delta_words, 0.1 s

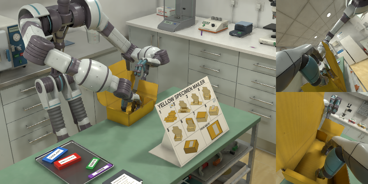R -74 1000 1872, -13 98 13, 59 -3 80, 70, tips 21 13 153, 30 103 155, 6 104 155. L -11 866 2061, -40 62 -68, 31 79 53, 65, tips 21 -16 153, 30 -101 155, 6 -101 154. Base. Camera 1905, -1 42 91, 100 2 0

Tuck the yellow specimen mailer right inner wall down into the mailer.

R left 2 down 7 tipleft 1 open 3t499499499i500500500m499505502 L left 8 up 8 near 12 tipaway 0 close 2t501498500i500500500m500500500 B500500500
